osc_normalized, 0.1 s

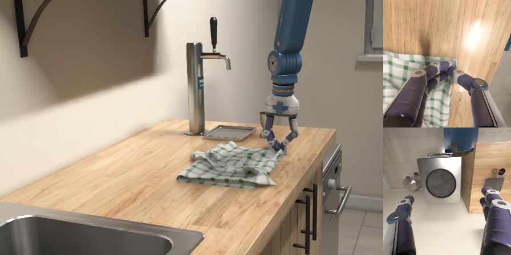R 532 -233 1334, 0 0 -100, 0 100 0, 126, tips 0 -75 146, 12 74 147, -12 74 147. L 452 301 936, 8 -7 -99, -99 -8 -7, 0, tips 0 8 145, 12 -4 147, -12 -4 147. Camera 76 1709 1340, 40 -88 -23, -91 -41 -4

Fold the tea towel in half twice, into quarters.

[0.000, 0.000, 0.000, 0.000, 0.000, 0.000, -1.00, 0.000, 0.000, 0.000, 0.000, 0.000, 0.000, 0.000, 0.000, 0.000, -0.005, -0.008, -0.007, 0.000, 0.000, 0.000, 1.00, 0.000, 0.000, 0.000, 0.000, 0.000, 0.000, 0.000, 0.000, 0.000]
